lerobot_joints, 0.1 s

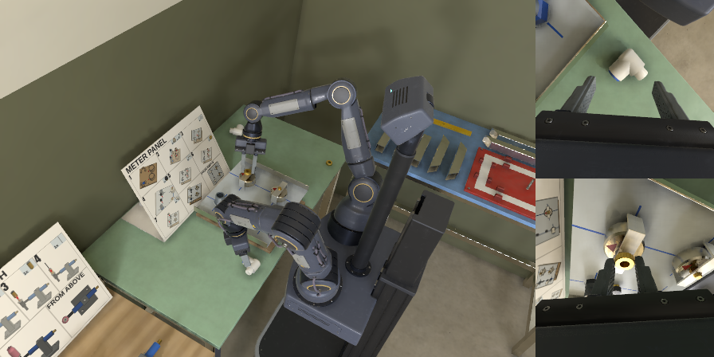R joints -5 33 6 87 -3 68 -102, 477 -100 115, -15 33 -93, -90 -43 -1, 27. L joints 27 10 29 122 -17 62 55, 303 207 85, -20 -16 -97, -64 77 0, 78. Torso joints 480. Base. Camera -79 997 1296, 28 -65 -70, -87 -48 10
{"right_j1.pos": -5.4, "right_j2.pos": 33.4, "right_j3.pos": 6.2, "right_j4.pos": 87.0, "right_j5.pos": -2.8, "right_j6.pos": 68.2, "right_j7.pos": -102.1, "right_grip.pos": 24, "left_j1.pos": 26.5, "left_j2.pos": 10.2, "left_j3.pos": 29.4, "left_j4.pos": 122.5, "left_j5.pos": -16.5, "left_j6.pos": 62.0, "left_j7.pos": 54.5, "left_grip.pos": 71, "t1.pos": 479.9, "forward.pos": 0.0, "left.pos": 0.0, "turn_left.pos": 0.0}

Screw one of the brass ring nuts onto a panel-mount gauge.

{"right_j1.pos": -8.3, "right_j2.pos": 28.0, "right_j3.pos": 1.3, "right_j4.pos": 95.2, "right_j5.pos": 0.4, "right_j6.pos": 56.7, "right_j7.pos": -80.8, "right_grip.pos": 0, "left_j1.pos": 26.5, "left_j2.pos": 10.2, "left_j3.pos": 29.4, "left_j4.pos": 122.4, "left_j5.pos": -16.6, "left_j6.pos": 62.0, "left_j7.pos": 54.5, "left_grip.pos": 71, "t1.pos": 479.6, "forward.pos": 0.0, "left.pos": 0.0, "turn_left.pos": 0.0}
